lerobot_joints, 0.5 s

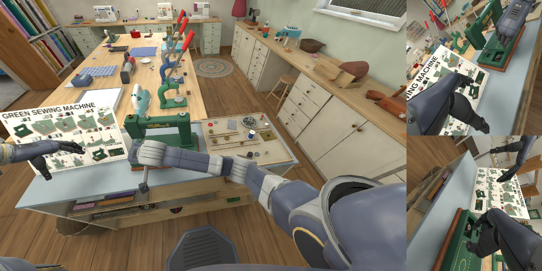R joints -9 48 -61 89 17 -74 -4, 454 166 106, 44 -14 -89, 31 95 0, 17, tips 15 24 124, 15 69 126, 6 44 74, -10 40 66, -21 39 60. L joints 79 61 -53 85 81 -93 -45, 448 436 174, 0 0 -100, -79 62 0, 96, tips 15 12 123, 21 -106 124, 4 -106 125, -13 -107 122, -28 -104 102. Torso joints 647. Base. Head -11 50. Camera 109 -13 624, 63 -13 -76, -20 -98 0
{"right_j1.pos": -9.4, "right_j2.pos": 47.8, "right_j3.pos": -60.9, "right_j4.pos": 89.2, "right_j5.pos": 16.8, "right_j6.pos": -73.9, "right_j7.pos": -4.4, "right_grip.pos": 18, "right_thumb_x.pos": 14.7, "right_thumb_y.pos": 24.1, "right_thumb_z.pos": 124.1, "right_index_x.pos": 15.3, "right_index_y.pos": 69.0, "right_index_z.pos": 125.6, "right_middle_x.pos": 6.1, "right_middle_y.pos": 43.8, "right_middle_z.pos": 74.5, "right_ring_x.pos": -10.4, "right_ring_y.pos": 40.5, "right_ring_z.pos": 65.7, "right_little_x.pos": -21.2, "right_little_y.pos": 38.8, "right_little_z.pos": 59.8, "left_j1.pos": 79.4, "left_j2.pos": 60.6, "left_j3.pos": -52.9, "left_j4.pos": 84.5, "left_j5.pos": 81.0, "left_j6.pos": -93.3, "left_j7.pos": -44.8, "left_grip.pos": 100, "left_thumb_x.pos": 15.0, "left_thumb_y.pos": 12.0, "left_thumb_z.pos": 123.1, "left_index_x.pos": 21.1, "left_index_y.pos": -105.7, "left_index_z.pos": 124.2, "left_middle_x.pos": 4.0, "left_middle_y.pos": -106.2, "left_middle_z.pos": 125.3, "left_ring_x.pos": -12.5, "left_ring_y.pos": -106.9, "left_ring_z.pos": 121.5, "left_little_x.pos": -28.1, "left_little_y.pos": -104.4, "left_little_z.pos": 102.2, "t1.pos": 646.6, "forward.pos": 0.0, "left.pos": 0.0, "turn_left.pos": 0.0, "pan.pos": -11.4, "tilt.pos": 49.8}

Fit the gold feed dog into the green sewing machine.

{"right_j1.pos": 8.5, "right_j2.pos": 38.0, "right_j3.pos": -70.4, "right_j4.pos": 108.0, "right_j5.pos": 4.0, "right_j6.pos": -81.1, "right_j7.pos": -7.0, "right_grip.pos": 18, "right_thumb_x.pos": 14.8, "right_thumb_y.pos": 24.3, "right_thumb_z.pos": 124.9, "right_index_x.pos": 15.1, "right_index_y.pos": 69.7, "right_index_z.pos": 125.6, "right_middle_x.pos": 5.8, "right_middle_y.pos": 43.9, "right_middle_z.pos": 73.9, "right_ring_x.pos": -10.5, "right_ring_y.pos": 40.4, "right_ring_z.pos": 65.5, "right_little_x.pos": -21.0, "right_little_y.pos": 38.8, "right_little_z.pos": 59.8, "left_j1.pos": 79.4, "left_j2.pos": 60.5, "left_j3.pos": -52.9, "left_j4.pos": 84.4, "left_j5.pos": 80.9, "left_j6.pos": -93.2, "left_j7.pos": -44.9, "left_grip.pos": 100, "left_thumb_x.pos": 15.0, "left_thumb_y.pos": 12.0, "left_thumb_z.pos": 123.1, "left_index_x.pos": 21.1, "left_index_y.pos": -105.7, "left_index_z.pos": 124.2, "left_middle_x.pos": 4.0, "left_middle_y.pos": -106.2, "left_middle_z.pos": 125.3, "left_ring_x.pos": -12.6, "left_ring_y.pos": -106.9, "left_ring_z.pos": 121.5, "left_little_x.pos": -28.2, "left_little_y.pos": -104.4, "left_little_z.pos": 102.2, "t1.pos": 647.5, "forward.pos": 0.1, "left.pos": 0.1, "turn_left.pos": 0.0, "pan.pos": -11.4, "tilt.pos": 49.8}
